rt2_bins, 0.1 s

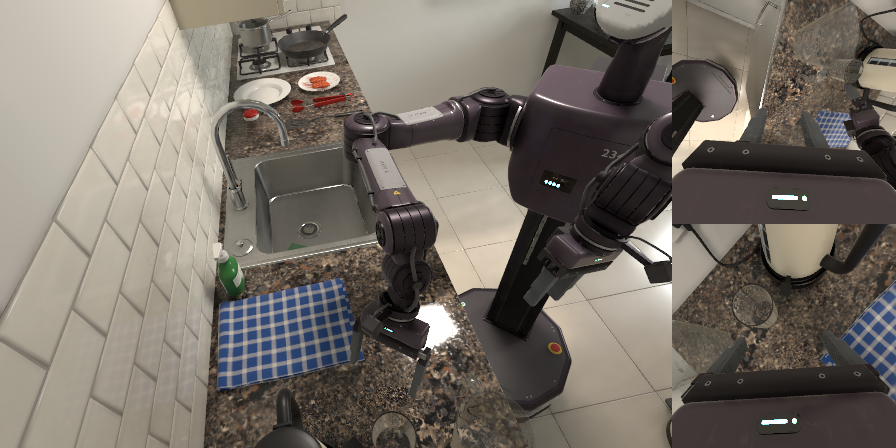R 644 -164 1048, 46 7 -88, 6 -100 -5, 110. L 429 20 1171, 29 -18 -94, 79 -51 34, 49. Camera 884 -23 1733, -53 -45 -72, -58 81 -9

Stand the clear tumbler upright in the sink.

0 138 143 128 125 128 137 1 126 128 127 131 123 115 146
